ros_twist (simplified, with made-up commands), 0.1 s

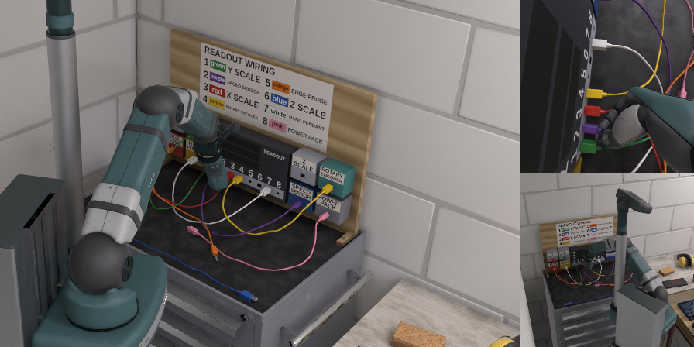R 142 704 64, -23 80 -55, 38 -45 -81, 0, tips 13 31 125, 19 45 118, 5 40 64. Base. Camera 471 -1155 1118, -10 87 -48, 99 15 6

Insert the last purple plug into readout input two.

twist: {linear: {x: 0.000, y: 0.000, z: 0.000}, angular: {x: 0.00, y: 0.00, z: 0.00}}
gripper: {position: 0.000}
thumb: {thumb_x: 0.011, thumb_y: 0.025, thumb_z: -0.009}
index: {index_x: -0.006, index_y: -0.009, index_z: -0.010}
middle: {middle_x: 0.000, middle_y: 0.000, middle_z: 0.000}
cmd_vel: {linear: {x: 0.000, y: 0.000}, angular: {z: 0.00}}
